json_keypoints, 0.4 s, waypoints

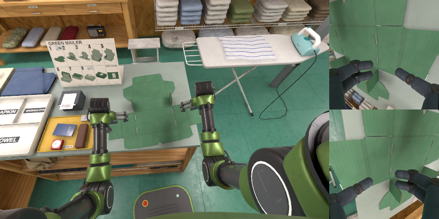R 549 -239 78, 17 45 -88, -8 89 45, 42, tips 0 -30 130, 12 29 131, -12 29 131. L 550 142 78, 17 -46 -87, 8 89 -45, 42, tips 0 30 130, 12 -29 130, -12 -29 130. Base. Camera 101 -14 850, 52 -11 -85, -20 -98 0
{"right": {"points": [528.5, -293.2, 182.6, 551.3, -266.3, 63.7, 546.1, -211.1, 91.4], "thumb": [0.0, -30.4, 129.9], "index": [11.5, 28.7, 130.6], "middle": [-11.5, 28.7, 130.6]}, "left": {"points": [529.1, 196.6, 182.1, 552.4, 168.8, 63.7, 547.6, 114.2, 91.5], "thumb": [0.0, 30.0, 129.6], "index": [11.5, -28.6, 130.2], "middle": [-11.5, -28.6, 130.2]}, "base": [0.0, 0.0, 0.000]}

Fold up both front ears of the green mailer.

{"right": {"points": [421.4, -272.8, 139.0, 448.9, -264.9, 18.4, 444.6, -205.8, 37.4], "thumb": [0.0, -30.0, 130.0], "index": [11.5, 28.8, 130.5], "middle": [-11.5, 28.8, 130.5]}, "left": {"points": [421.6, 176.8, 141.7, 449.3, 168.3, 21.2, 444.9, 109.6, 40.2], "thumb": [0.0, 29.9, 129.6], "index": [11.5, -28.7, 130.2], "middle": [-11.5, -28.7, 130.2]}, "base": [0.1, 0.0, 0.000]}
